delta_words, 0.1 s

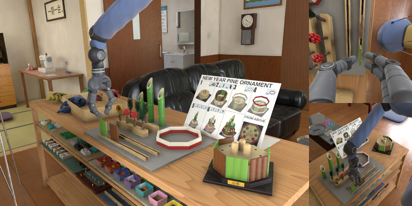R -261 336 1160, 0 100 0, -78 0 -63, 21, tips 0 -22 177, 15 21 178, -15 21 178. Camera 476, -1 25 97, 100 4 0

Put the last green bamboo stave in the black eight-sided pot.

R left 5 away 3 ccw 1 open 1t500499500i500500500m500500500
